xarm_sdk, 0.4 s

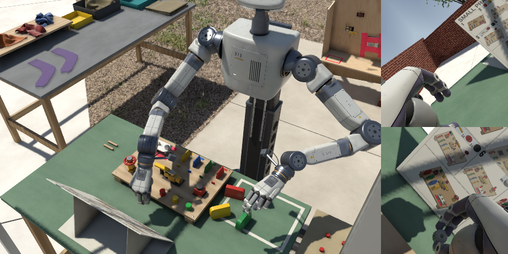R 708 -115 913, 0 0 -100, 95 31 0, 14, tips 15 32 124, 24 62 125, 6 60 125, -10 42 56, -22 42 51. L 590 275 1007, 48 -12 -87, -84 21 -50, 41, tips 15 -19 124, 24 -75 126, 7 -74 125, -10 -40 66, -22 -39 60. Base. Camera 1294 532 2013, -61 -44 -65, -57 82 -3
right.set_servo_cartesian([707.6, -115.2, 913.1, -180.0, 0.1, 108.2])
right.set_gripper_position(123)
right.move_thumb(15.2, 31.9, 124.3)
right.move_index(23.9, 61.8, 125.0)
right.move_middle(5.7, 60.0, 125.2)
right.move_ring(-9.6, 42.0, 56.1)
right.move_little(-21.8, 41.6, 50.9)
left.set_servo_cartesian([590.1, 274.6, 1007.4, -150.1, 0.1, -103.8])
left.set_gripper_position(361)
left.move_thumb(15.3, -18.8, 124.5)
left.move_index(23.6, -74.6, 125.5)
left.move_middle(6.5, -74.5, 125.4)
left.move_ring(-10.0, -40.3, 65.9)
left.move_little(-21.7, -38.7, 59.9)
base.move(0.0, 0.0, 0.0)

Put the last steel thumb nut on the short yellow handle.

right.set_servo_cartesian([668.6, -112.4, 933.2, -179.9, -0.4, 141.1])
right.set_gripper_position(0)
right.move_thumb(16.1, 42.4, 121.4)
right.move_index(23.0, 56.9, 123.6)
right.move_middle(6.0, 55.2, 123.3)
right.move_ring(-9.7, 41.8, 56.6)
right.move_little(-21.3, 41.2, 51.7)
left.set_servo_cartesian([590.4, 274.9, 1007.0, -150.1, 0.1, -103.8])
left.move_thumb(15.3, -18.5, 124.5)
left.move_ring(-10.1, -40.4, 65.6)
left.move_little(-21.4, -38.7, 59.9)
base.move(0.0, -0.1, 0.0)
